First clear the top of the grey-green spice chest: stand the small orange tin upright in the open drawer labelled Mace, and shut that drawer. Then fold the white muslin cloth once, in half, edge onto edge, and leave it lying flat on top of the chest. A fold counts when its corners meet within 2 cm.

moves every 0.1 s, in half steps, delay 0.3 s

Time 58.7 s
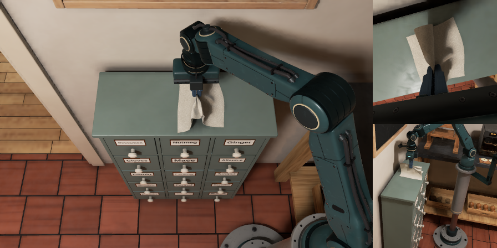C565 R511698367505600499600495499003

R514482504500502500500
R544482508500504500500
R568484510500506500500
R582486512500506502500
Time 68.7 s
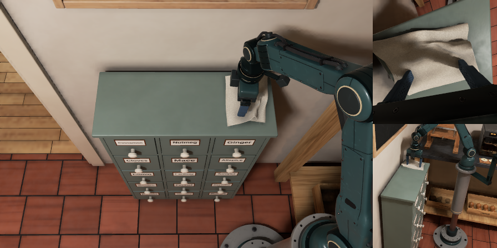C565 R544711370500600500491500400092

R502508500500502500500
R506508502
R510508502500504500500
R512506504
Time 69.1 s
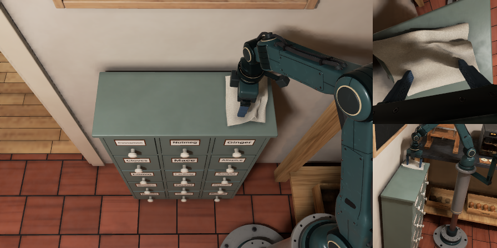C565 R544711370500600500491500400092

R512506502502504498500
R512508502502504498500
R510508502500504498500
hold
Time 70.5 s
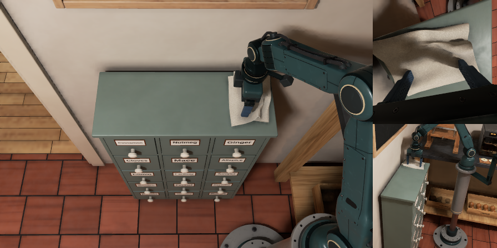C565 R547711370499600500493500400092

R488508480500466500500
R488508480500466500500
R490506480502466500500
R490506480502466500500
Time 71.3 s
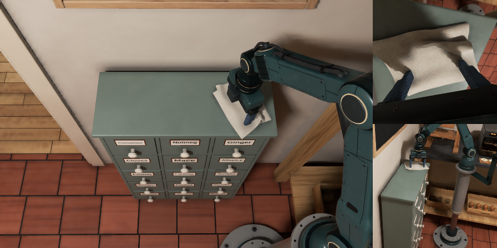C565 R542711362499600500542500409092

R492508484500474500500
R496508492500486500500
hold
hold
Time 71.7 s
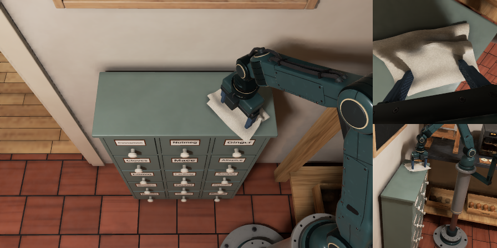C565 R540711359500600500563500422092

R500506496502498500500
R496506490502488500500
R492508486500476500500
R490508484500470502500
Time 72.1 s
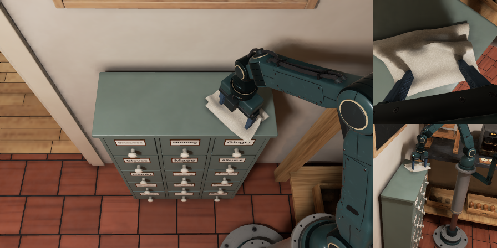C565 R539711358500600500565500424092

R490506482500470502500
R490508482500470500500
R490508482500470500500
R490506482500470500500
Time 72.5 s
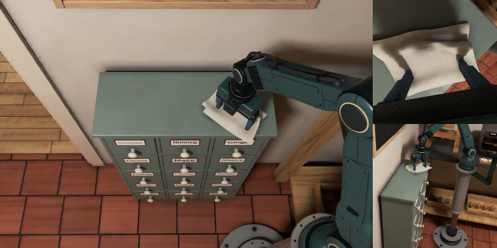C565 R538711356500600500575500434092

R492506482500470502500
R494508482500470502500
R498508480500470500500
R498506482500468500500
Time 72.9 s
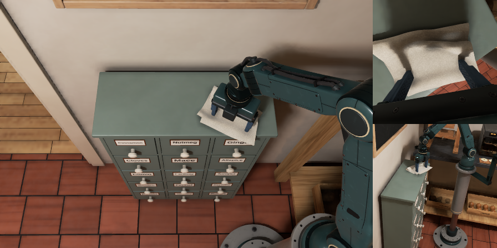C565 R536711353500600500589499453092

R500506482500470502500
R500506482500470502500
R500508484500472500500
R500508488500482500500
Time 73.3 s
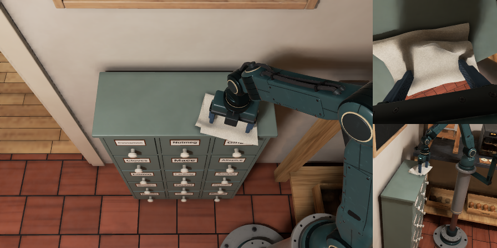C565 R535711349500600500597500474092

hold
R502508496500498502500
hold
hold
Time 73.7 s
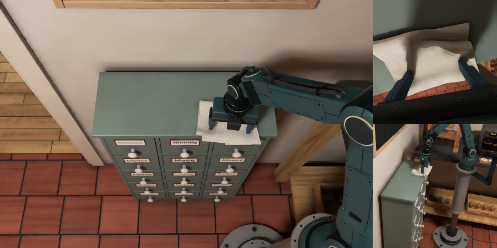C565 R535711347500600500599500489092

hold
R500506496500496500500
R500506492500492500500
R500506488500488502500
R502506486498486502500
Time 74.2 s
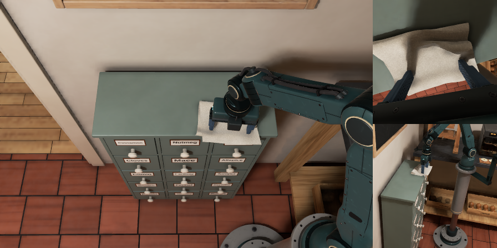C565 R535711347500600500599500489092

R502506486498486500500
R500506486500486500500
R500506488500490500500
hold
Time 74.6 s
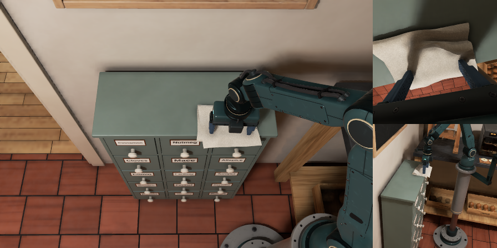C565 R535711345500600500600500498092

hold
hold
hold
hold
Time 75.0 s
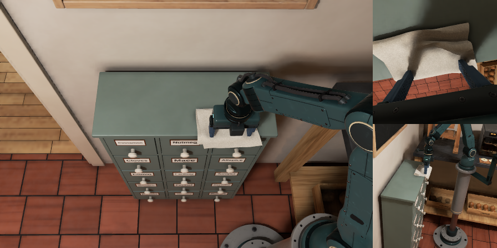C565 R535711343500600501600500503092

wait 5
R500506502
R500506510
R500506516500502502500
R500506518500504500500
R500508518
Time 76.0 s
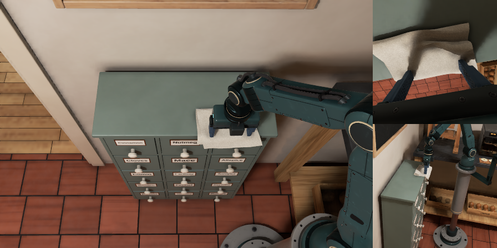C565 R535711343500600500600500503092

R500506518500502500500
R502506518
R502506518500502500500
R500506518500504500500
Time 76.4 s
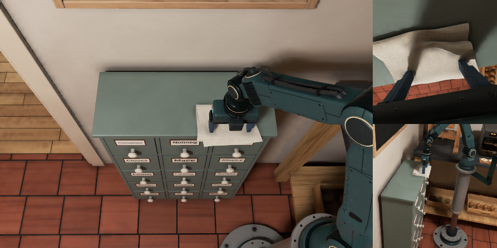C565 R535711347500600500600500502092

R500506518
R500508518
R502506518500502500500
R500506518
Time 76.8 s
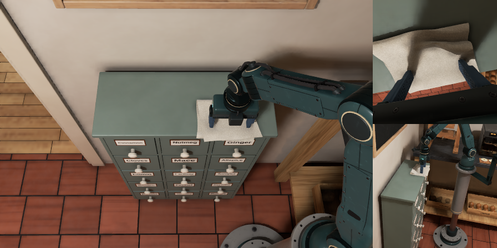C565 R535711350500600500600500499092

R500506518500502500500
R500506512500502500500
hold
R502506502
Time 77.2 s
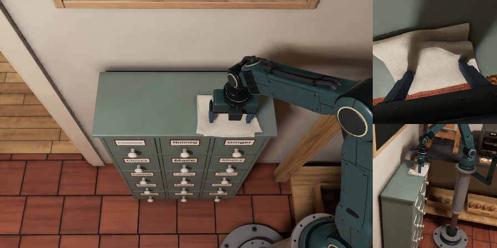C565 R535711354500600500600500498092

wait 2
R500506502
R500506510
R502508516
R502506520
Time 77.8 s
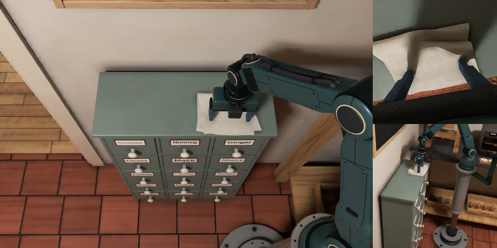C565 R535711355500600500600500497092

R500506522
R500506524
R500508522
R502508522
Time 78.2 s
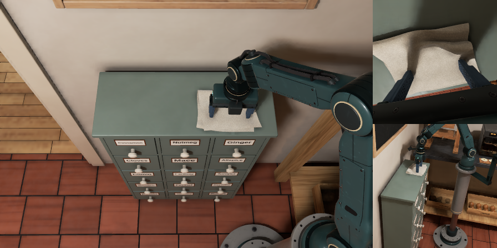C565 R535711358500600500600500498092

R502506518
R500508512
R500508504
hold
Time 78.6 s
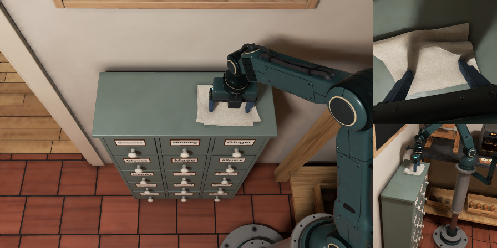C565 R535711363500600500600500497092

hold
R500490500
R502480500
R506472496500500504500
R514470490500500506460
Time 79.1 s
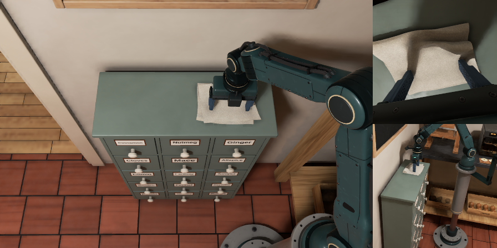C565 R535711363500600500600500497092

R532472480500500510460
R544478470500500512460
R542482470500500512500
R532486478500500508460
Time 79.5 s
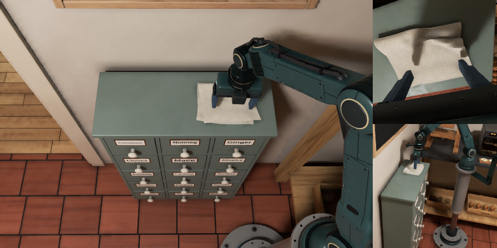C565 R537705362497600500600503498092

R518492488500500504460
R508498496500500502460
R502500500500500500477
hold
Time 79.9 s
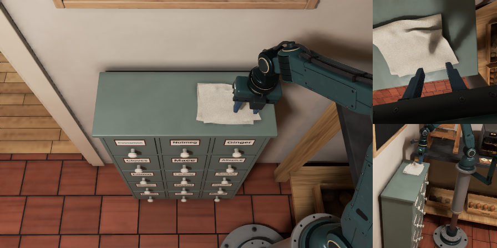C565 R545702356490599500599510497034

hold
hold
hold
R514508500500500504500
R530518500500500508500
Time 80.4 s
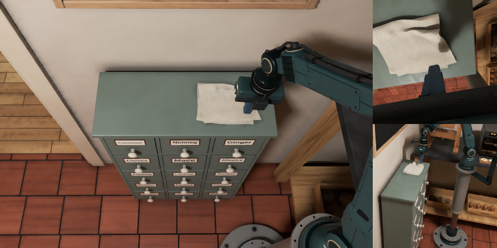C565 R546702356490599500599510497000

R540526502500500510500
R540530502500500508500
R526532500500500506500
R512530500
R502518500
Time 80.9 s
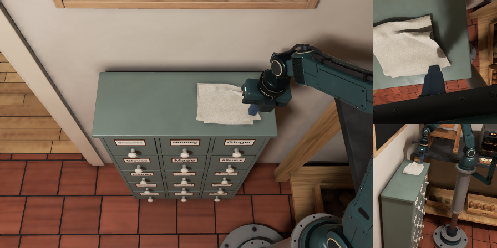C565 R551705356485599500599515497000

hold
R500500500
hold
hold
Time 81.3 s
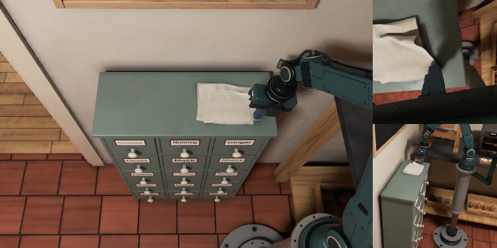C565 R554711356482598500598518497000

hold
R500502500
R500504500
R498506500
hold
R496504496
R494504494
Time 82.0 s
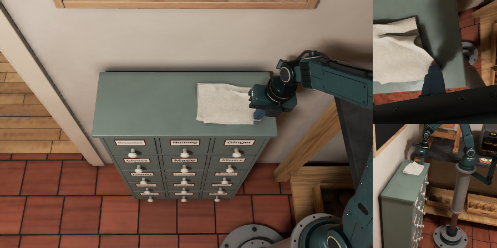C565 R554711356483598501598517497000

R492504492
R492504492
R492504494
R494502494
R496502496
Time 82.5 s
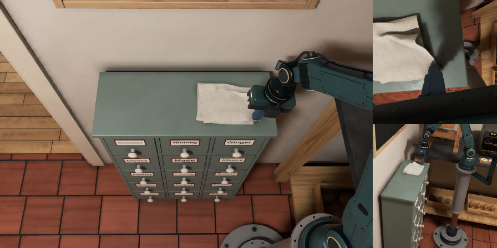C565 R553711356483598501598517497000

hold
hold
R500486500
R500472500500500500540
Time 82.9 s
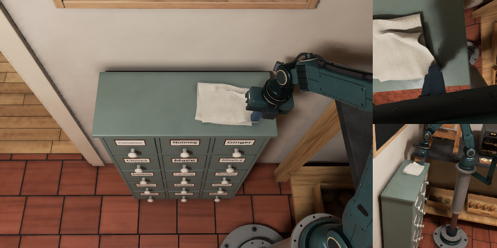C565 R552711355483598501598517497000

R500468502498506500540
R500474504496514500540
R498482506494524500540
R498488508494532500540
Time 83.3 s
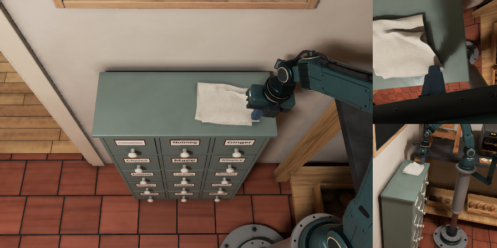C565 R552708355483598501598517497000

R498492510492536500538
R498492510492538500500
R496492510492538500500
R496492508492536500500
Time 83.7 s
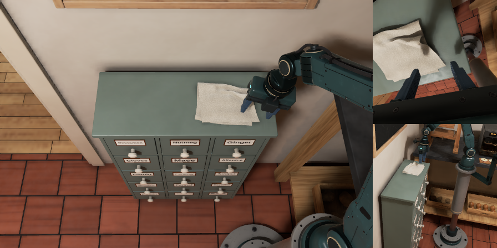C565 R552704356483598500596517478073

R498494508492536500500
R498492510492536500500
R496492510492538500500
R496492510492538500500
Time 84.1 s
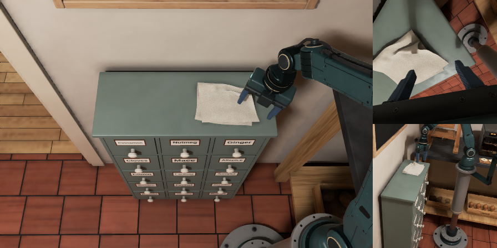C565 R551702358482598499586515452079

R498494510492536500500
R498494510492536500500
R498498510492536500500
R498504510492536500500
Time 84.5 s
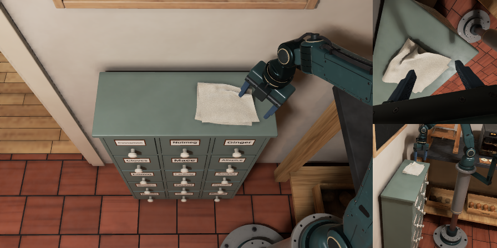C565 R551701360482598498570511430079

R498508510492538500500
R498508510492538500500
R500508510492536502500
R500508508492534502500
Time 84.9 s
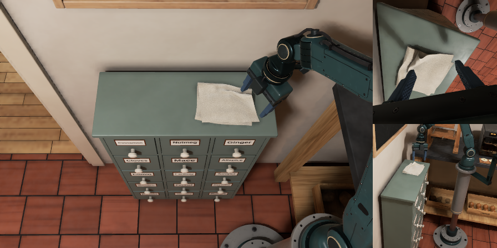C565 R550701362481598497549506413079

R498506506494528500500
R498504506496518500500
R500502504498508500500
hold
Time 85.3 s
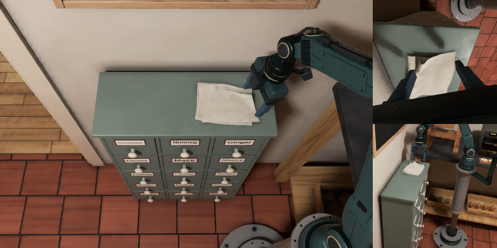C565 R550702364480598496528502404079

hold
R502516500502500500503
R504534500502498500500
R504540498
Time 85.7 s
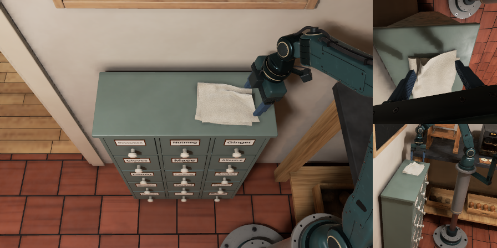C565 R550703365479598496519500402079

R502532500
R502518500
hold
R500500500
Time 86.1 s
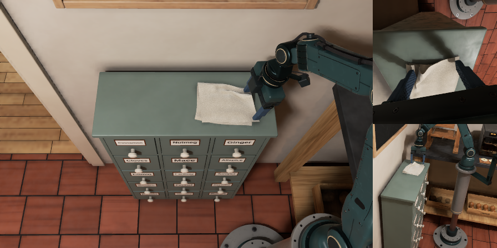C565 R551709364479598496520501402082

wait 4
R500502500
R500504500
R498508500
R498508500
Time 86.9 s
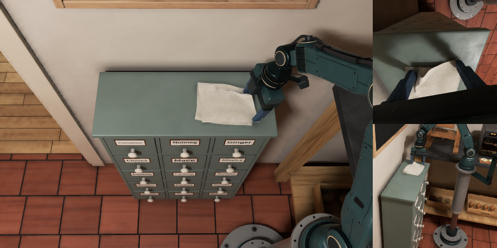C565 R551710365479598496520501402082

R498506500500500500504
R500502500
R500502500500500500509
hold
R500504498
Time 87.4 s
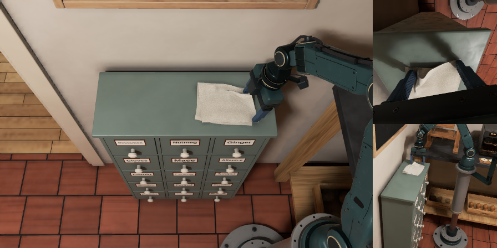C565 R551711365479598497520501402082

R500506498
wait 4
R498508498
hold
R500506498
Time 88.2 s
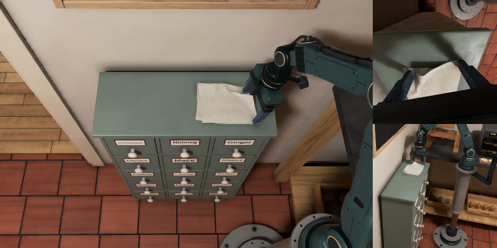C565 R551711365480598497520501402091

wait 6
R498508498
hold
R500506498
hold
hold
hold
hold
R498508498
hold
R500506498
hold
hold
hold
hold
R498508498
hold
R500506498
hold
hold
hold
hold
hold
R498508498
hold
R500506498
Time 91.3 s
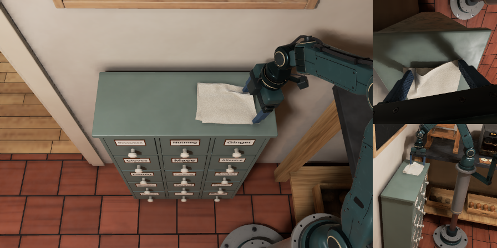C565 R551711365480598497520501402091

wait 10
R498508498500500500506
hold
R500506498
hold
R500506498500500500505
hold
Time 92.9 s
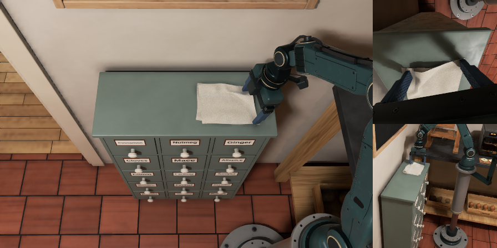C565 R551711365480598497520501402097

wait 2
R500486500
R498472498500500500490
R486466500500506496490
R472470498500512490460
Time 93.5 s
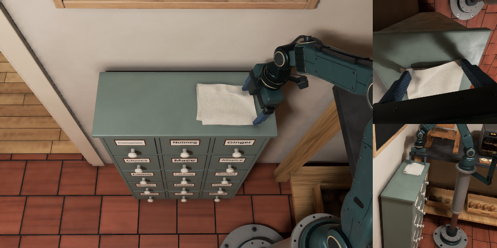C565 R551711365480598497520501402102

R452480496500518484460
R438488494500524478460
R432494492500526476460
R432494492500528476500
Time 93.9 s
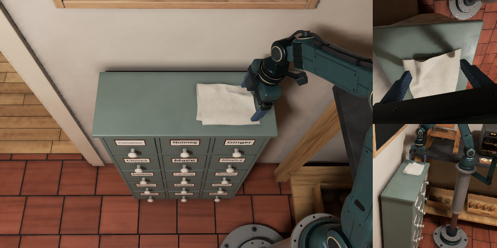C565 R548705364483598497516500401092

R430494492500528476500
R430494492500528476500
R434500492500526476500
R440506494500526478500
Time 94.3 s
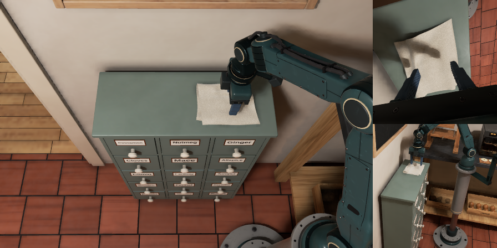C565 R534703363499600498497498400062

R454514496500522482500
R470516496500514488500
R484512498500506494500
R496504500500502498500
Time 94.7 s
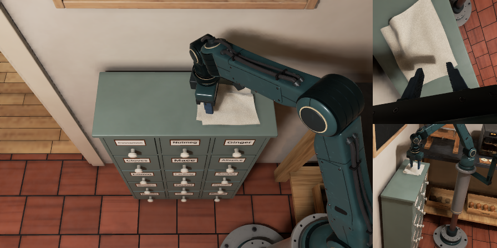C565 R520703362516599497477500403046

hold
hold
R500500500
R500506500
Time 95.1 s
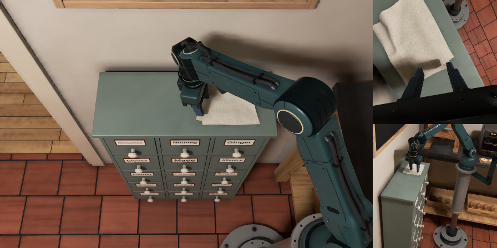C565 R516705362521598495471502404046

R502518502
R504528502
R504528500
R502520500
hold
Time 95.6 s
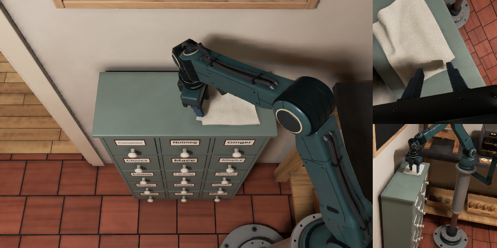C565 R517707362521598495471502404046

hold
hold
R500502500
R500504500
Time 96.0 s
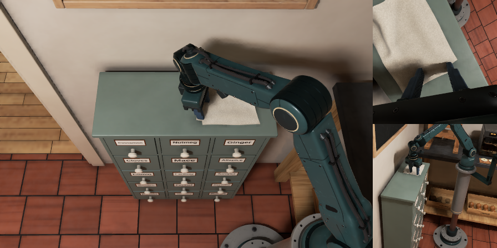C565 R517711362521598495471502404046

R500506500
R500508500
R500508500500500500504
hold
R500506500500500498509
hold
hold
R502506498500500500500
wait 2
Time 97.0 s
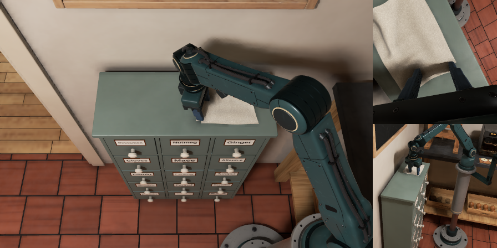C565 R517711362522598495471502404055

R500506500
hold
hold
R500506500500500500505
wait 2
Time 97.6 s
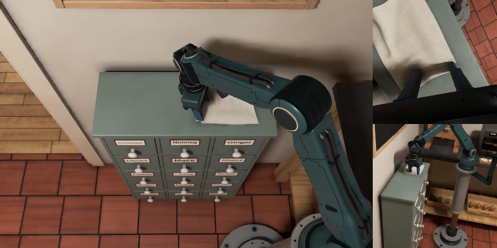C565 R517711362521598495471501404055

R502508498
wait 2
R500484500
R504470500500498500531
R512462504502494506500
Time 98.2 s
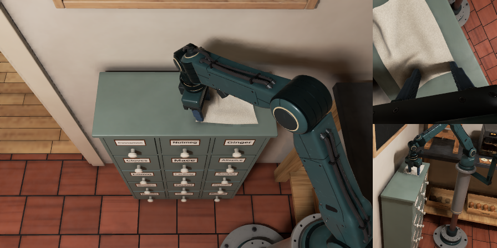C565 R517711362521598495471501404059

R524464508502488514500
R536466512502482522500
R544472514502480526500
R540478512504482522500
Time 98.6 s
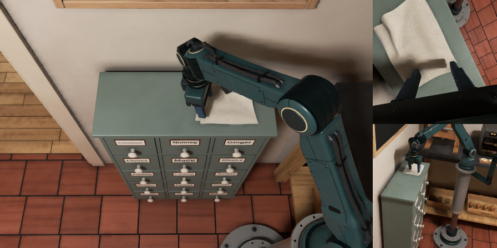C565 R519705363518598496474501404070

R528484510502486516500
R514492504500492510500
hold
hold
